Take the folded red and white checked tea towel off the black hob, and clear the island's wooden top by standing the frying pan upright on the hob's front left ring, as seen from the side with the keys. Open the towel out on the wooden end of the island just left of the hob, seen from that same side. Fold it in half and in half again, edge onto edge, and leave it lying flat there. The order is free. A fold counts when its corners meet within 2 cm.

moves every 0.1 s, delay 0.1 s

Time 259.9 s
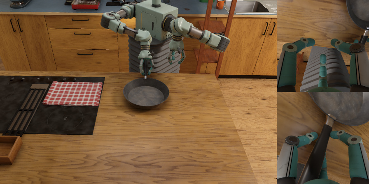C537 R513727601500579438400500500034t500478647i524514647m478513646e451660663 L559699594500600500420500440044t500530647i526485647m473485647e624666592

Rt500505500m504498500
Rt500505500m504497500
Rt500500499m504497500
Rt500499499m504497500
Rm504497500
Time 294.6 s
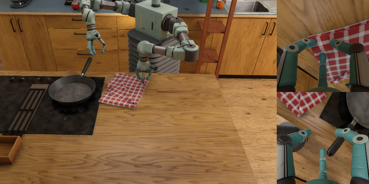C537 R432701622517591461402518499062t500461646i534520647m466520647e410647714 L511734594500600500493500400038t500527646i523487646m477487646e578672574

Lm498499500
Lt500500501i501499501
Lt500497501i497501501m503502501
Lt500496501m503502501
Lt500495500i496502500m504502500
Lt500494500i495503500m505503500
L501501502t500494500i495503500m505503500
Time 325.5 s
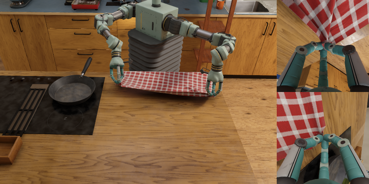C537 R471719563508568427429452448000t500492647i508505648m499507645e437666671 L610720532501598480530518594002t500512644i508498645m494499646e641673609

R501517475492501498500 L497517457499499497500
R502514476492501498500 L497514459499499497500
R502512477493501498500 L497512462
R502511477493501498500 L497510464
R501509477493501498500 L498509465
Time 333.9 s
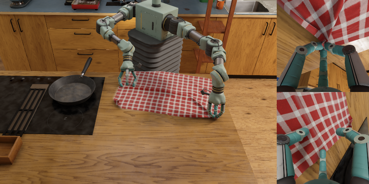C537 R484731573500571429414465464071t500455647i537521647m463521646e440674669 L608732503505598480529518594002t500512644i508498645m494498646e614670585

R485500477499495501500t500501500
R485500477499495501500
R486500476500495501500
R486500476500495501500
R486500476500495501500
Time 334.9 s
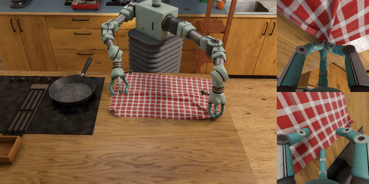C537 R473731554511571430420465452070t500457647i537521647m463521646e449678663 L608732503505598480529518594002t500512644i508498645m494498646e614670585

hold
R500499502
hold
Rt500499500
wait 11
Rm501500501 Lt500480487i472514476m529515474
Rt500499500 Lt500498497i493502493m507502492
Lt500515502i514490501m485489500
Lt500519503i519487502m480486501
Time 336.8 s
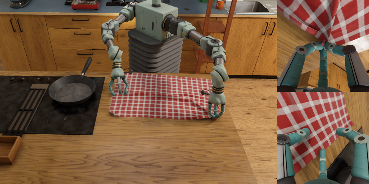C537 R473731554511571430420465452069t500457646i537521647m463521647e449678663 L608732503505598480529518594003t500512644i508497645m493498646e614670585

Lt500519503i522486503m478485502
Rm499501500 Lt500508501i511493502m488493502
Lt500501500i503498501m496498501
Rm499501499
L499489502i499501500m501501500
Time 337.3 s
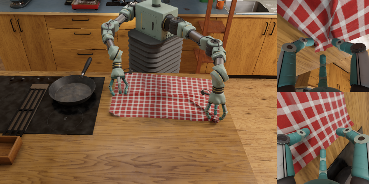C537 R473731554511571430420464452070t500457646i537521647m463522647e449678663 L608732503505598480529518594047t500531647i527484647m472484647e614670585

L499477502
L496468503500501500500
Rt500498501m500499500 L491467504500504499500
L484471506499507499500
L477476507499510498500
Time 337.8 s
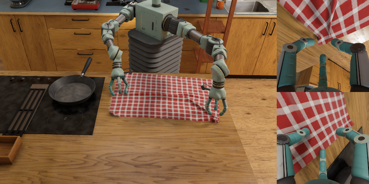C537 R473731554511571430420465452070t500457647i537521647m463522646e449678663 L606722503505598479532518593046t500531647i527485647m473485647e614668585

L470481508499513498500
L464485509499516498500
L457489511498518498500
L453492512498520497500e494495498
L450494512498522497500
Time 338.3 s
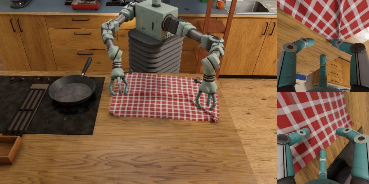C537 R473731554511571430420465452070t500457647i537521647m463521646e449678663 L591715506503597476552519584046t500531647i527485647m473485647e615666586

L449495511498522497500
L448496510498522497500
Rt500499500 L448498509498521497500
L447499507498521497500
L447501505498521498500
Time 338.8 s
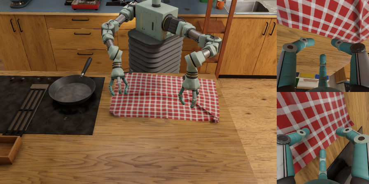C537 R473731554511571430420465452070t500457647i537521647m463521646e449678663 L569714510500596473577518562046t500531647i527485647m473485647e611664584

L446502504498521498500
L446504503498520498500
Rt500498500 L446504502498520497500
L447504502498519497500
L460502502498514498500
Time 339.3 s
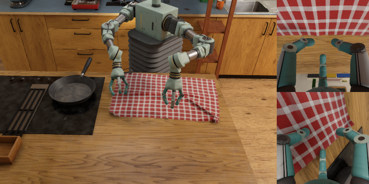C537 R473731554511571430420465452070t500457647i537521647m463521646e449678663 L545716510495596471592515535046t500531647i527485647m473485647e599663579

L478501502
Rt500499500
hold
hold
hold
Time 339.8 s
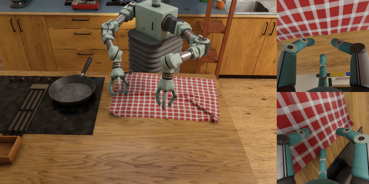C537 R473731554511571430420465452070t500457646i537521647m463521646e449678663 L537717510494595470595515526046t500531647i527485647m473485647e593663577

hold
L500502502t500506500i505497500m495497500
L500507502t500515500i513492500m488493500
L501511502t500522500i519489500m481489500
L500512502t500525500i523487500m477487500
L500511501t500523500i521488500m478487500e496503499
L500512502
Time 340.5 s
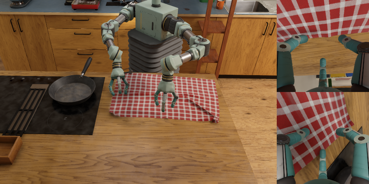C537 R473731554511571430420464452070t500457646i537521647m463521646e450678663 L538721510494595470595515526088t500553647i545474647m456475647e593665577

L500511502
L500512502i503498499
L500511501
L500511501m500500499
L500510502
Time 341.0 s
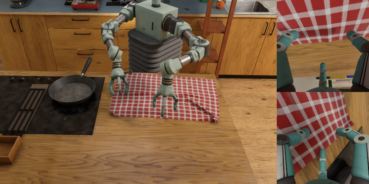C537 R473731554511571430420464452070t500457646i537521647m463521646e449678663 L537727510494595470595515526119t500567647i559466647m441466647e593666577

L500510502
L500509502
L501508502
Rt500499501 L500505502
hold
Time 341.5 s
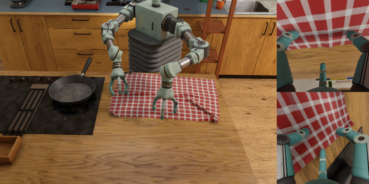C537 R473731554511571430420464452070t500457646i537521647m463521646e449678663 L537732510494595470595515526120t500567647i559466647m441466646e593668576

hold
hold
Rt500498500 L500500501
R499500502 L499500500
R498500501 L498500499
R496500501 L496500497
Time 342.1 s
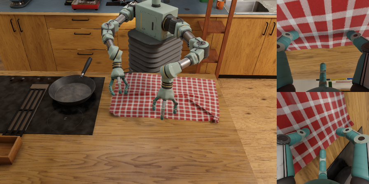C537 R473731554511571430420465452070t500457647i537521647m463521646e450678663 L537732510493595470595515526119t500567647i559466646m441466646e593669576

R494500500 L494500495
R491500499 L492500493
R489500499 L491499492i500500501
R489500498 L490499491
R488500498t500501500 L490498490
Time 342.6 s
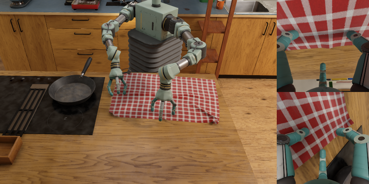C537 R470731553511571430420465451071t500456647i537521647m463521646e450679663 L535732507493595471595515526120t500567647i560466646m441466646e588669575

R487500498 L488498489
R486500498 L488497488499499500500i499499500
R486499498 L487497488
R485499498 L487497488i498499500
R485498498 L487498489i499500500
